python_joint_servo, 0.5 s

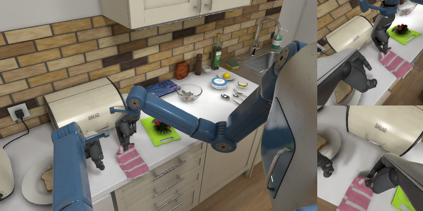R joints 16 15 0 104 13 -102 54, 695 -320 958, -12 44 -89, 65 -64 -40, 0, tips 22 55 175, 24 76 176, 9 64 89, -14 61 80, -31 59 72. L joints 68 11 -81 70 83 -56 -6, 746 -168 1011, -22 -1 -98, -43 90 9, 23, tips 22 -35 177, 22 -98 178, 9 -62 105, -14 -57 94, -30 -56 85. Torso joints 568. Camera 370 439 1765, 16 -80 -58, -98 -19 -2
right.servo_j([0.278, 0.264, 0.003, 1.822, 0.227, -1.782, 0.944])
right.gripper.move(0.000)
right.move_thumb(0.022, 0.055, 0.175)
right.move_index(0.024, 0.076, 0.176)
right.move_middle(0.009, 0.064, 0.089)
right.move_ring(-0.014, 0.061, 0.080)
right.move_little(-0.031, 0.059, 0.072)
left.servo_j([1.192, 0.186, -1.419, 1.226, 1.450, -0.981, -0.110])
left.gripper.move(0.023)
left.move_thumb(0.022, -0.035, 0.177)
left.move_index(0.022, -0.098, 0.178)
left.move_middle(0.009, -0.062, 0.105)
left.move_ring(-0.014, -0.057, 0.094)
left.move_little(-0.030, -0.056, 0.085)
torso.move(0.568)

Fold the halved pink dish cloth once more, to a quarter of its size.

right.move_thumb(0.024, 0.072, 0.169)
right.move_index(0.026, 0.059, 0.169)
right.move_middle(0.009, 0.064, 0.090)
right.move_ring(-0.015, 0.061, 0.080)
right.move_little(-0.030, 0.059, 0.072)
left.servo_j([1.184, 0.106, -1.454, 1.160, 1.571, -1.145, -0.433])
left.move_thumb(0.022, -0.036, 0.177)
left.move_index(0.021, -0.097, 0.178)
left.move_middle(0.009, -0.062, 0.106)
left.move_little(-0.030, -0.055, 0.084)
